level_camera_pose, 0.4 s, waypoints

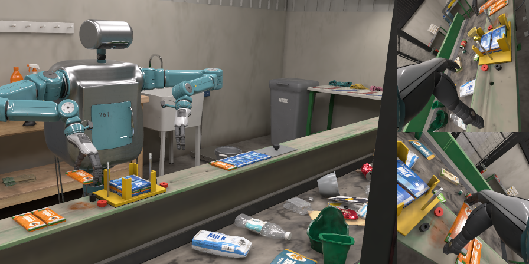R -347 483 1368, -5 100 -7, 71 -2 -70, 96, tips 15 -19 119, 21 112 121, 4 111 122. L -51 447 1665, 9 100 -1, 0 1 100, 96, tips 15 26 115, 21 -120 116, 4 -120 116. Base. Camera 593, 1 23 97, 100 -3 0
R413621592495600493571498430096t500500500i500500500m500500500 L487612666509600499500501600096t500500500i500500500m500500500 B500500500

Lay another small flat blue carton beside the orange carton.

R404641583495600493571498430096t500503501i500495501m500497501 L467606645508600495536502593096i500501500m500499500
